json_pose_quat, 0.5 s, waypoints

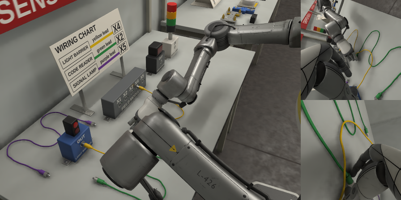R 665 152 7, 57 -3 -82, 5 100 0, 12, tips 16 31 122, 18 71 124, 7 47 80, -11 44 71. L 560 442 190, 52 -5 -86, 9 100 -1, 12, tips 16 -31 122, 18 -71 124, 7 -47 80, -11 -43 71. Camera 336 808 731, 29 -72 -62, -93 -38 0
{"right": {"position": [0.665, 0.152, 0.007], "rotation": [0.298, 0.025, 0.954, -0.010], "gripper": 0.012, "thumb": [0.016, 0.031, 0.122], "index": [0.018, 0.071, 0.124], "middle": [0.007, 0.047, 0.080], "ring": [-0.011, 0.044, 0.071]}, "left": {"position": [0.560, 0.442, 0.190], "rotation": [0.269, 0.041, 0.962, -0.016], "gripper": 0.012, "thumb": [0.016, -0.031, 0.122], "index": [0.018, -0.071, 0.124], "middle": [0.007, -0.047, 0.080], "ring": [-0.011, -0.043, 0.071]}}

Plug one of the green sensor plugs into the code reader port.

{"right": {"position": [0.652, 0.152, 0.007], "rotation": [0.298, 0.025, 0.954, -0.009], "index": [0.019, 0.071, 0.124], "ring": [-0.011, 0.043, 0.071]}, "left": {"thumb": [0.016, -0.030, 0.122], "middle": [0.007, -0.047, 0.079]}}
